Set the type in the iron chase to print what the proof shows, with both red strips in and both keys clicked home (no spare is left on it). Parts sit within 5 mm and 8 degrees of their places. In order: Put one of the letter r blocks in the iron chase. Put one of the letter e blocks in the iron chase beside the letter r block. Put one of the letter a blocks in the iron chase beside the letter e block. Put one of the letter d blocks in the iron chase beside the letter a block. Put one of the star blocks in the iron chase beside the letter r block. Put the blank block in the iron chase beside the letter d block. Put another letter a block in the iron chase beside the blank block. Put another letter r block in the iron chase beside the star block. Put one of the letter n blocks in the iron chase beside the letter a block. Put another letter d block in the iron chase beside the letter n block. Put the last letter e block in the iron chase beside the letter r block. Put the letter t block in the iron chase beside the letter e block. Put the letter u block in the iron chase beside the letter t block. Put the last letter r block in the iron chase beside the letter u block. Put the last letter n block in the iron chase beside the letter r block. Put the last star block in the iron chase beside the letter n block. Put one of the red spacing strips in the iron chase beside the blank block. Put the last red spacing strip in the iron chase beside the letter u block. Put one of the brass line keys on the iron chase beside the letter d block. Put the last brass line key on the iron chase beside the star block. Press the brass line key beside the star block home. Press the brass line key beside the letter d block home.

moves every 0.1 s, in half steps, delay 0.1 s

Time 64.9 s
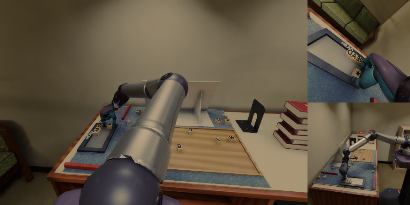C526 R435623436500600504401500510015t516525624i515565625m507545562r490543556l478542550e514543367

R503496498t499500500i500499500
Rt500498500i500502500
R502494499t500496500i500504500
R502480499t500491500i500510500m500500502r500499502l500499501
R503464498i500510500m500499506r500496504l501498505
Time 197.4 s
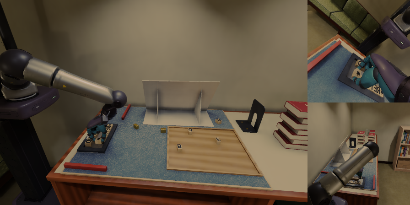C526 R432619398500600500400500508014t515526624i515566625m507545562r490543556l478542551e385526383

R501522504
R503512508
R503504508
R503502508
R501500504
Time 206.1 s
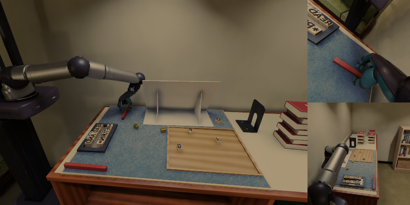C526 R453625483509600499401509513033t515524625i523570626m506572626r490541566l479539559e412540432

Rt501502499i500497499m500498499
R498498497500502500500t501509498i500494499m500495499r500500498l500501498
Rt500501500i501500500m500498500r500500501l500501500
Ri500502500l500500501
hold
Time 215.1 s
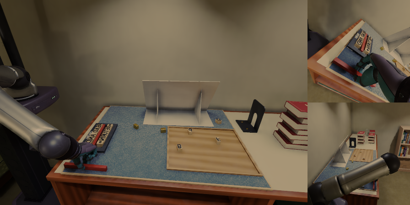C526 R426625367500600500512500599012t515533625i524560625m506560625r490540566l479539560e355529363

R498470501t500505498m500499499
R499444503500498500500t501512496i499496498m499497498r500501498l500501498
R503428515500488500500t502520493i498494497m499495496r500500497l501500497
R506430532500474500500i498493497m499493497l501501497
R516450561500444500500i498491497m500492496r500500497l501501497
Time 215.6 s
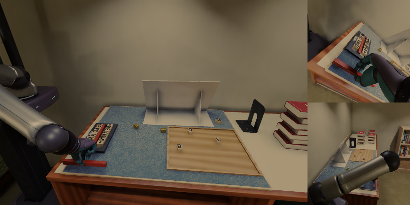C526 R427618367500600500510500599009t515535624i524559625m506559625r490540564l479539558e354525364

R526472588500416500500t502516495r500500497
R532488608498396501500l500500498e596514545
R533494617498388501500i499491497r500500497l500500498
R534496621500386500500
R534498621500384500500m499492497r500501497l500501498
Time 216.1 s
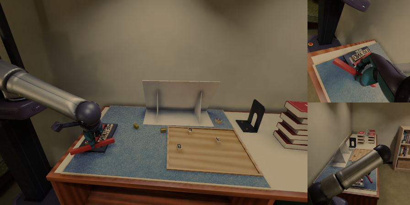C526 R432611385500600500452500588009t515535624i523559625m507559625r490540560l479540554e369524372

R534500621500386500500
R531504613498392501500
R525518593498412501500r499501499l500501498
R518532567500436500500
R510528537500464500500
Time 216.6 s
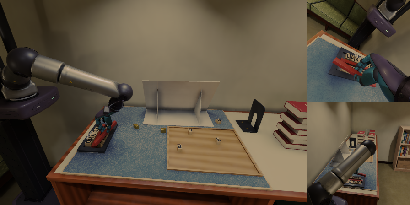C526 R440612410500600500403500525009t515535624i524559625m506559625r490541557l479541552e389525389

R503516515r500501499
hold
hold
hold
R497508499498498501500
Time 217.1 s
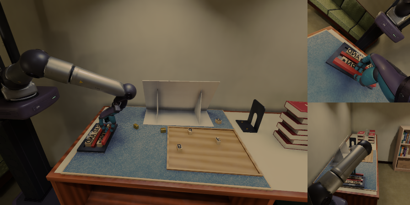C526 R441616415500600500400500509009t515535624i524559625m506559625r490542556l478542551e393527393

R497516499498496504500
R490518499
R486514500497498502500
R483508499
R484504501
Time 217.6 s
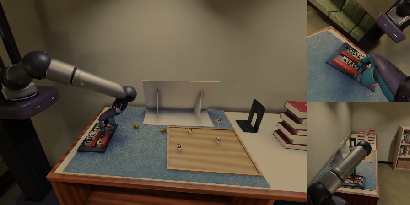C526 R440619414498600498400498507009t515535624i524559625m506559625r490542556l478542551e394529393

R484500501
R484498501e493500490
R484498501
R487498502
R491498504494500502500
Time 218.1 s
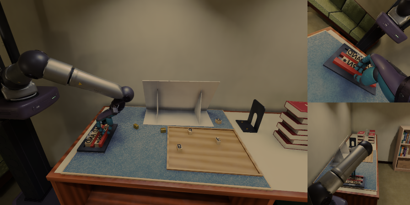C526 R437620415498600498400498507009t515535624i524559625m506559625r490542556l478542551e393528392

R496498505485500503500
R498498508479500501500
R501498509477500501500
R501498509
R501498509
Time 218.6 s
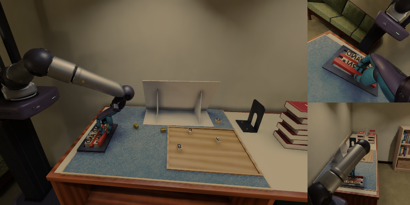C526 R436620415497599486400498507009t515535624i524559625m506559625r490542556l478542551e395527395

R499498506
hold
hold
Rt500508497i499496498m500496498
R498496501t499500500i500499500m500499500
Rt500498500i500502500m500502500
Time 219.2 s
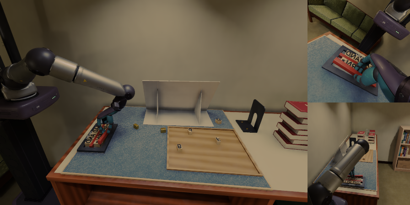C526 R436620416497599484400498507009t515535624i524559625m506559625r490542556l478542551e396526397

R498494501500502500500t500496500i500504500m500504500
R506476501500510500500t500490500i500511500m500511500r500499502l500499501
R518458502500522500500t500485500i500515500m500515500r500497503l500498505
R547458505500550500500t500488500i500512500r500499506l500499504
R571470511500578500500m500506500r500499504l501498504
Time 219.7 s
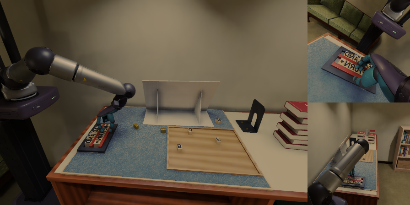C526 R438616417496599484401498513030t515525625i524569626m506569625r490541558l478541552e395525397

R591486512499598498500t500498500r500500503l501499504
R599494512499608498500r500500502l501499504
R600498514499612498500r500500502
R599500512500614500500r500500502e519564507
R600500511500614500500r500500502l500500501e513558501
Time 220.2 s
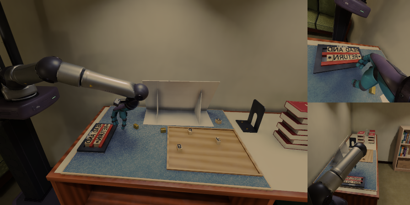C526 R456612419487599490432499573042t515518624i524576625m506575625r490540563l479539558e401536400

R600500511499614498500r500500502
R601500513499614498500
R601500513499614498500
R601498513499614498500
R599498512499614498500
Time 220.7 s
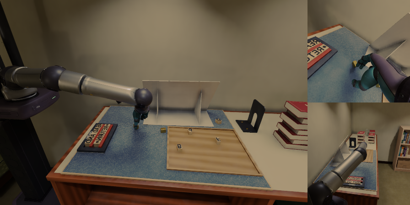C526 R478613423483598502510499600042t515518624i524576625m506575625r490540566l479539559e402543399

R599498512499614498500
R599498512499614498500
R597498513499612498500
R591502515501608497500
R574514511499590496500
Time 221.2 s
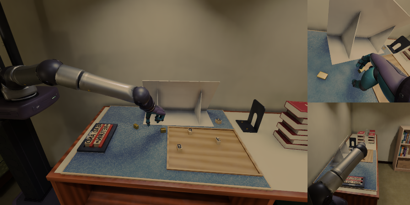C526 R500613426488598514581501559042t515518624i524576625m506575625r490540566l479539559e401536400

R556524509499568496500
R532522505498540497500
hold
hold
hold
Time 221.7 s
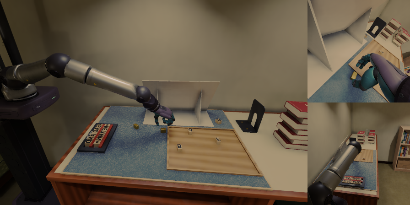C526 R512616428497598518599500516042t515518624i524576625m506575625r490540566l479539559e404533409

hold
R497498499500500500500
hold
Ri500501500m500499500
Rt500493501i498509502m499490495
Rt500482501i495520501m499477480
Rt500474499i494525499m500471461
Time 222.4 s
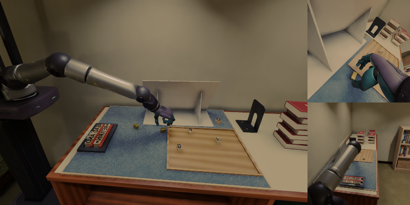C526 R512616428497598517599500515045t515515625i523581627m506569622r490540566l479539559e404532410

Rt501477498i494520497m501480456
Ri496511497m501492471
hold
Rm500500496
Rt500499500
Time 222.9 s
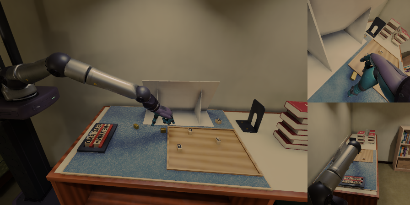C526 R512616428497598517599500515071t516488623i516605624m506544576r490540566l479539559e404532410

R497504499t499515501i499489501
R497510499
R497518499500502500500i500487501
R499520498i500487500
R497522499i500487500
R497522499t500501498i500488500
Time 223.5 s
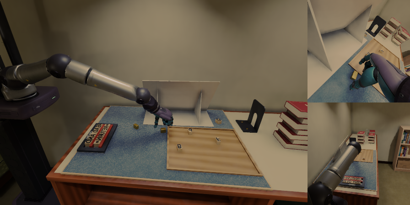C526 R512619428497598517599500515047t515505626i515590625m506544574r490540566l479539559e405534410

R497522499500502500500t500509499i500495500
R497520499t500511500i500495500
R497516499t500511500i500496500
Rt501503500i501493499
Rt501516498i502479496m500500498r500501498l500500498
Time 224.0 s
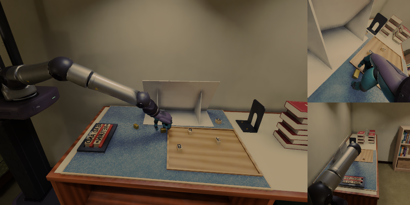C526 R512624427497598517599500514031t515514624i515577625m506544574r490540566l479539559e405536410

Rt500503500i500496500m500499500r500500501l501500500
Rt501517497i501488498m500500498r500500499l500500499
Rt500495501i499513502m500500502r500500501l500500501
Rt500497500i499500501m500500501
R498500501t500501500i500498500m500500501
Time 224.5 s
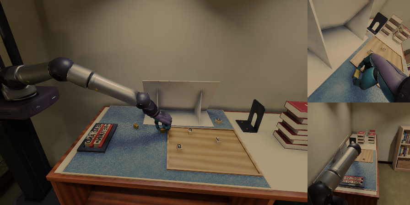C526 R512624427497598517599500514015t516525624i516566624m506544573r490540565l479539559e405537410

Rt500512498i501487497m500500497r500500498l500501498
Rt501519496i502483495r500500497l501500497
Rt500500501i500501500m500500501r500500501l500500501
Rt500505499i500495499m500500501r500500501l500500501
Rt501512497i502489497m500500498r500501498l500501499
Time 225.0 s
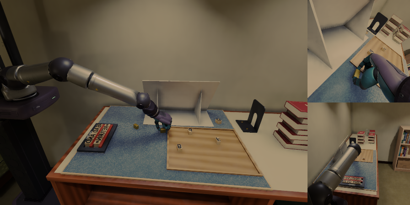C526 R512625428498598517599500514015t515525624i516566624m506543573r490540565l479539558e405537410

R499500498t501516496i502485496r500500497
Ri502485496m500500497r500500497
Rt501515496m500500497r500500497l501501498
R497494499m500500497l501501498
R497470499t501516496m500500497r500500497l500501498
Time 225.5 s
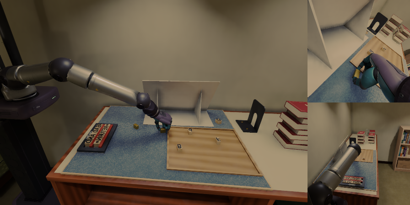C526 R512625428498598517599500514013t515526624i516564625m506544568r490541561l479541556e406537410

R494442499500498500500
R485426495500488500500m500500497r500501497l500500498
R469432489500474500500
R438454478500446500500e466496429
R410474468500420500500m500501498r499501499l500501498
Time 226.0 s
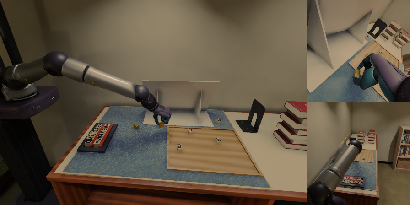C526 R509614426496599516597500523013t515526624i515565625m507544564r490542557l479541553e403531408

R388486461502400499500
R378492460503390501500
R374496461503386501500
R373498459503384501500
R371498460501384502500
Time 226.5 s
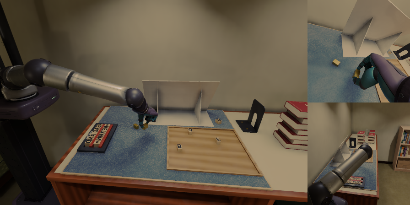C526 R485611418486599509556500583014t515526624i515565625m507545563r490542556l478542551e395535391

R370498458501384502500
R369498461501384504500
R368498459501386504500
R368498459501386504500
R368498459499386503500e475464483
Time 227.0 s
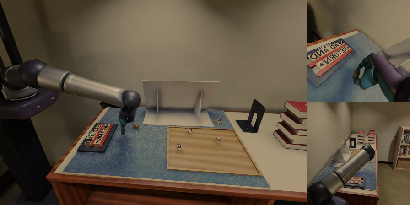C526 R457611409484599495474501596014t515526624i515565625m507545563r490542556l478542551e392535388

R368498459499384503500
R370498458499386503500
R371500460499386503500
R377504461499392503500
R398516469499412503500
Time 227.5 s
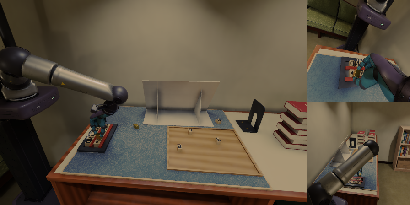C526 R430612400494599484410501544014t515526624i515565625m507545563r490542556l478542551e384524383

R425530477499436503500e473482484
R456528488499464503500e488500489
hold
hold
hold
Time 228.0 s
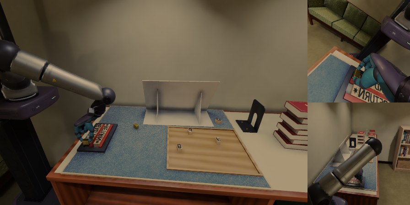C526 R418616396499599483400500509014t515526624i515565625m507545563r490542556l478542551e378518381

R497498499
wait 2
R498506497500502500500
R499514496500504500500
R498514501
R500510507500504500500
R499504510
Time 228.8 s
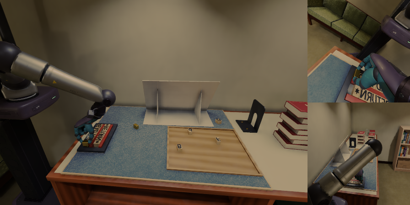C526 R418618395498598483401500510014t515526624i515565625m507545563r490542556l478542551e378520380

R499504506
R499508503
R498512501
R498510501
hold
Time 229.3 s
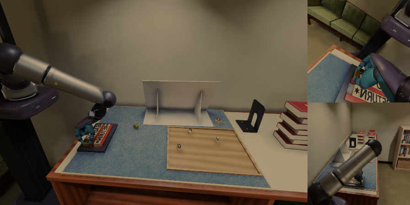C526 R418620396498598483401500511013t515526624i515565625m507545563r490542556l478542551e379521381

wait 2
Rt502511497i502489497r500501499
Rt501504499i501496499r500500499
Rt500499500i500501500r500499500
R498496501t500497500i500503500r500500501
R498488501t500495500i500505500
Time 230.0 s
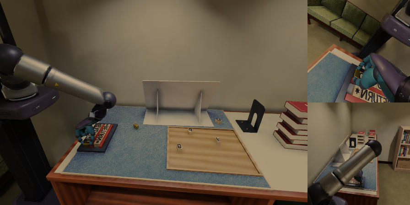C526 R418621396498598483401500511016t515525624i515566625m507545563r490542556l478542551e379521380

R500478500t500493500i500509500m500499505r500498503l500498503
R507464507502502499500t500495500i500507500m500498507r500498506l500499503
R521456517506508498500m500498508r500500504l501498506
R551462538511516498500m500500506r500500503l500499503
R578476557515526497500m500501504r500500502l500500503
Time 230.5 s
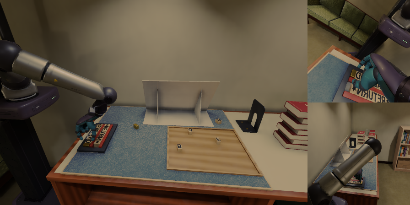C526 R420614398498599485401500514025t515518624i515575625m507542570r490541561l478540556e379519381

R599490574518534495500m500501503r500500502l500500502
R609496582522538493500r500500502e556560528
R611498585522538490500r500500502
R611498585522538490500r500500502l501500501
R611498585521538489500r500500502
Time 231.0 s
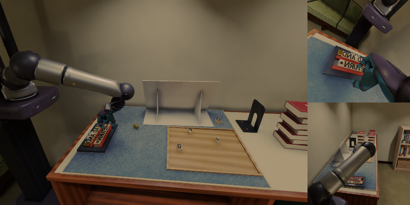C526 R442612415500600500408500538026t515518624i515575625m507544574r490541564l478540558e389528387

R611500585521538489500
R610500584520538487500l500499501
R602504579517536486500
R582516563513530487500
R558526545510522489500
